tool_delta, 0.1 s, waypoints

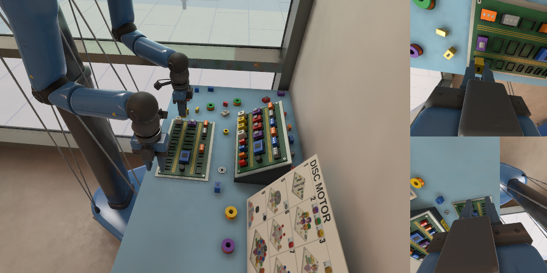R -150 593 458, 0 100 0, -99 0 11, 30. L -97 672 808, 0 100 1, -13 1 -99, 19. Base. Camera 761, 0 72 70, 100 0 0

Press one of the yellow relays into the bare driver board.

R500500500499500498500 L482527511499500499481 B500500500
